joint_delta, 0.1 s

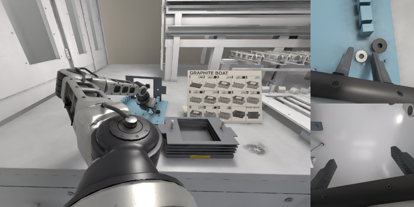R joints 95 19 68 110 79 107 49, 160 -554 1023, 0 0 -100, 0 100 0, 110. L joints 79 122 -101 87 89 -39 -165, 187 744 860, 35 38 -85, 74 -68 0, 35. Torso joints 359. Base. Head 77 28. Camera 61 89 1261, 20 86 -47, 97 -23 0

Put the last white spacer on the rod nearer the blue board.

L503493480495498518503500 B500500500 E499500
